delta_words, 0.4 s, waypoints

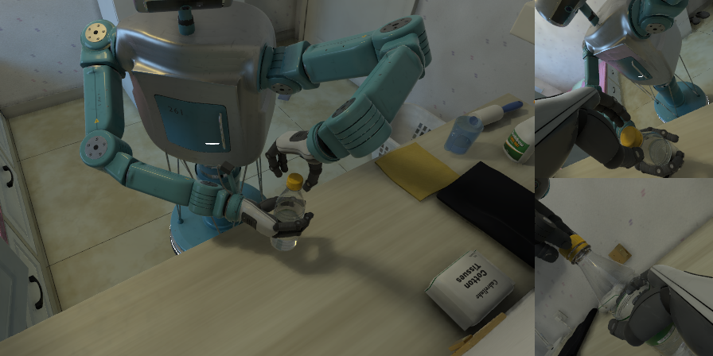R 104 636 487, 95 2 31, 31 1 -95, 18, tips 15 26 122, 21 64 123, 4 53 124. L 70 520 479, 0 100 0, 75 0 -66, 46, tips 16 -16 124, 24 -77 125, 7 -77 125. Camera 1577, 3 74 67, 100 -4 0

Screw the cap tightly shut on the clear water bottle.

R right 0 tipaway 0 close 15t501528491i499491498m501489495 L right 2 down 1 tipaway 0 close 10t499495500i500504500m500506500
